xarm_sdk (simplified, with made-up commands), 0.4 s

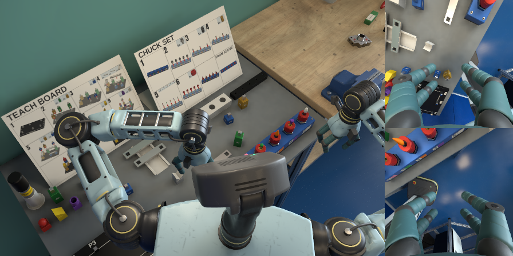R 432 -315 201, 0 0 -100, 29 -96 0, 44, tips 19 -30 131, 19 30 131, -19 30 131, -19 -30 131. L 298 102 201, 0 0 -100, -40 -92 0, 44, tips 19 30 131, 19 -30 131, -19 -30 131, -19 30 131. Base. Camera -194 66 1119, 57 5 -82, 9 -100 0
right.set_servo_cartesian([432.4, -315.3, 201.5, 179.9, -0.2, 16.8])
right.set_gripper_position(336)
right.move_thumb(18.7, -30.2, 131.1)
right.move_index(18.6, 30.2, 131.2)
right.move_middle(-18.6, 30.3, 131.2)
right.move_ring(-18.6, -30.3, 131.0)
left.set_servo_cartesian([297.9, 102.2, 200.7, 179.8, 0.0, -23.4])
left.set_gripper_position(337)
left.move_thumb(18.9, 30.0, 131.0)
left.move_index(18.6, -30.5, 130.6)
left.move_middle(-18.6, -30.2, 130.9)
left.move_ring(-18.6, 30.0, 130.7)
base.move(0.0, 0.0, 0.0)

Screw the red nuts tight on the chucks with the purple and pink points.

finish()
